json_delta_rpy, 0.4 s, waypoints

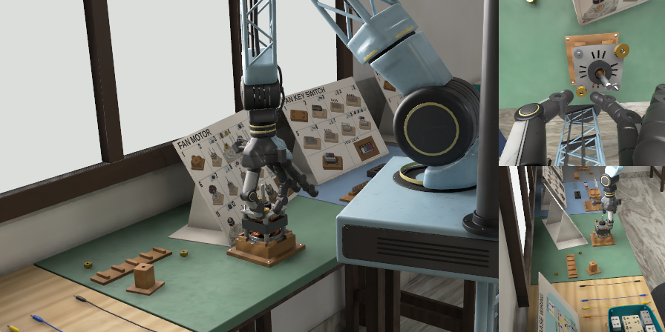R 496 -225 934, -3 1 -100, -39 -92 0, 29, tips 0 -27 176, 30 124 157, 0 25 178, -30 123 158. Base. Camera -184 1257 1524, 42 -86 -29, -90 -42 -6

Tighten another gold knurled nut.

{"arm": {"position": {"x": 9.6, "y": -3.7, "z": 0.7}, "rotation": {"roll": -0.7, "pitch": -1.4, "yaw": 0.7}, "grip": 0.05, "thumb": {"thumb_x": 0.0, "thumb_y": 7.4, "thumb_z": 0.0}, "index": {"index_x": 0.0, "index_y": -0.1, "index_z": 0.2}, "middle": {"middle_x": 0.0, "middle_y": -4.0, "middle_z": 0.3}, "ring": {"ring_x": 0.0, "ring_y": 1.3, "ring_z": -0.8}}, "base": {"forward": -0.2, "left": 0.0, "turn_left": 0.0}}
